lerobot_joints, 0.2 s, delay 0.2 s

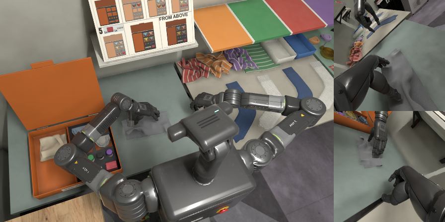R joints 94 77 -98 137 -114 46 -152, 374 -203 904, 5 5 -100, 77 64 7, 28, tips 15 17 125, 15 76 125, 6 43 74, -10 40 66, -21 40 59. L joints 66 35 -68 99 91 -67 -40, 435 47 838, 0 -1 -100, 8 100 -1, 96, tips 15 10 124, 21 -102 125, 4 -104 126, -13 -105 122, -28 -103 103. Torso joints 251. Base. Camera -114 215 1901, 46 -23 -86, -34 -94 7
{"right_j1.pos": 93.9, "right_j2.pos": 77.3, "right_j3.pos": -98.0, "right_j4.pos": 136.7, "right_j5.pos": -114.4, "right_j6.pos": 46.4, "right_j7.pos": -152.0, "right_grip.pos": 29, "right_thumb_x.pos": 15.3, "right_thumb_y.pos": 17.3, "right_thumb_z.pos": 124.8, "right_index_x.pos": 14.9, "right_index_y.pos": 76.4, "right_index_z.pos": 125.2, "right_middle_x.pos": 6.4, "right_middle_y.pos": 43.5, "right_middle_z.pos": 74.3, "right_ring_x.pos": -10.2, "right_ring_y.pos": 40.5, "right_ring_z.pos": 65.9, "right_little_x.pos": -21.2, "right_little_y.pos": 39.6, "right_little_z.pos": 59.4, "left_j1.pos": 65.7, "left_j2.pos": 35.4, "left_j3.pos": -68.2, "left_j4.pos": 99.0, "left_j5.pos": 90.8, "left_j6.pos": -67.0, "left_j7.pos": -40.1, "left_grip.pos": 100, "left_thumb_x.pos": 15.4, "left_thumb_y.pos": 10.1, "left_thumb_z.pos": 123.7, "left_index_x.pos": 20.9, "left_index_y.pos": -102.4, "left_index_z.pos": 125.3, "left_middle_x.pos": 4.1, "left_middle_y.pos": -104.0, "left_middle_z.pos": 125.6, "left_ring_x.pos": -12.8, "left_ring_y.pos": -104.9, "left_ring_z.pos": 121.9, "left_little_x.pos": -28.2, "left_little_y.pos": -103.2, "left_little_z.pos": 102.9, "t1.pos": 250.8, "forward.pos": 0.0, "left.pos": 0.0, "turn_left.pos": 0.0}

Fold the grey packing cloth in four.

{"right_j1.pos": 93.9, "right_j2.pos": 77.3, "right_j3.pos": -98.0, "right_j4.pos": 136.7, "right_j5.pos": -114.4, "right_j6.pos": 46.4, "right_j7.pos": -152.0, "right_grip.pos": 28, "right_thumb_x.pos": 15.4, "right_thumb_y.pos": 17.7, "right_thumb_z.pos": 124.4, "right_index_x.pos": 15.4, "right_index_y.pos": 75.7, "right_index_z.pos": 125.4, "right_middle_x.pos": 6.5, "right_middle_y.pos": 43.5, "right_middle_z.pos": 73.8, "right_ring_x.pos": -10.2, "right_ring_y.pos": 40.6, "right_ring_z.pos": 65.2, "right_little_x.pos": -20.9, "right_little_y.pos": 39.6, "right_little_z.pos": 59.3, "left_j1.pos": 65.4, "left_j2.pos": 35.3, "left_j3.pos": -69.8, "left_j4.pos": 98.1, "left_j5.pos": 90.7, "left_j6.pos": -65.3, "left_j7.pos": -41.1, "left_grip.pos": 100, "left_thumb_x.pos": 15.5, "left_thumb_y.pos": 10.3, "left_thumb_z.pos": 123.7, "left_index_x.pos": 20.9, "left_index_y.pos": -104.1, "left_index_z.pos": 125.4, "left_middle_x.pos": 4.1, "left_middle_y.pos": -104.2, "left_middle_z.pos": 125.5, "left_ring_x.pos": -12.7, "left_ring_y.pos": -104.4, "left_ring_z.pos": 121.6, "left_little_x.pos": -28.1, "left_little_y.pos": -103.6, "left_little_z.pos": 102.4, "t1.pos": 250.9, "forward.pos": 0.1, "left.pos": 0.0, "turn_left.pos": 0.0}
